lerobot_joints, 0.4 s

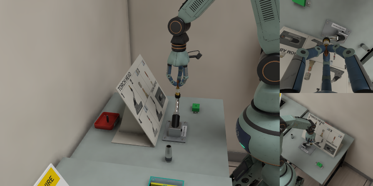R joints 27 5 127 5 41 -99, 307 -159 217, 0 0 -100, 37 93 0, 6, tips 0 -11 146, 10 5 146, -9 6 146. Torso joints 280. Base. Camera 466 945 722, 1 -90 -44, -100 1 -4
{"j1.pos": 26.9, "j2.pos": 4.8, "j3.pos": 127.4, "j4.pos": 5.0, "j5.pos": 41.0, "j6.pos": -98.8, "grip.pos": 4, "thumb_x.pos": 0.0, "thumb_y.pos": -11.1, "thumb_z.pos": 146.4, "index_x.pos": 9.9, "index_y.pos": 4.6, "index_z.pos": 146.2, "middle_x.pos": -9.2, "middle_y.pos": 5.6, "middle_z.pos": 145.8, "t1.pos": 280.0, "forward.pos": 0.0, "left.pos": 0.0, "turn_left.pos": 0.0}

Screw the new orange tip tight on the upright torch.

{"j1.pos": 26.9, "j2.pos": 4.9, "j3.pos": 127.4, "j4.pos": 5.0, "j5.pos": 41.1, "j6.pos": -46.8, "grip.pos": 0, "thumb_x.pos": 0.0, "thumb_y.pos": -2.6, "thumb_z.pos": 142.3, "index_x.pos": -1.3, "index_y.pos": 0.2, "index_z.pos": 140.1, "middle_x.pos": -0.4, "middle_y.pos": -0.3, "middle_z.pos": 140.8, "t1.pos": 280.0, "forward.pos": 0.0, "left.pos": 0.0, "turn_left.pos": 0.0}
